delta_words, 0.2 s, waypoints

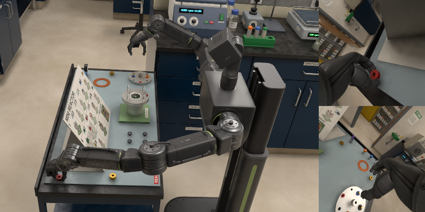R -40 940 1823, 0 100 1, -100 0 -5, 54, tips 12 5 105, 20 72 105, 5 72 105, -8 34 55, -18 33 50. L -306 1123 1069, 0 100 0, 84 0 -54, 26, tips 13 -20 105, 20 -58 105, 5 -58 105, -8 -34 55, -17 -33 50. Base. Camera 1146, 5 57 82, 100 -8 0

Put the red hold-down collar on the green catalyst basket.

R right 0t500500500i500500501m500501500l500500500 L right 0 close 9t499495500i500505500m500505500r500500499l500500500 B500500500
